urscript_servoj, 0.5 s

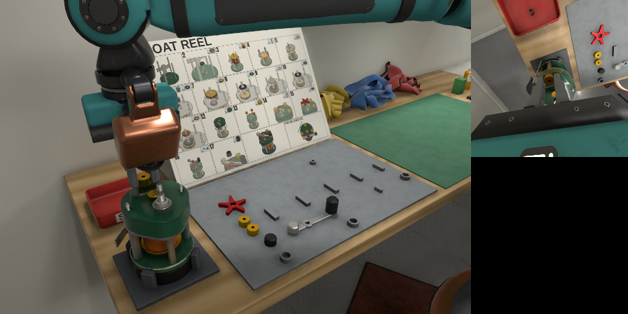R joints -21 23 70 0 87 -112, 833 294 140, 0 0 -100, -73 -68 0, 19. Camera 579 667 409, 26 -83 -49, -96 -29 -2
servoj([-0.3640, 0.4001, 1.2184, -0.0025, 1.5202, -1.9568])
rq_move(212)

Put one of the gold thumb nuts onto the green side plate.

servoj([-0.3660, 0.3998, 1.2208, -0.0055, 1.5143, -0.7526])
rq_move(223)
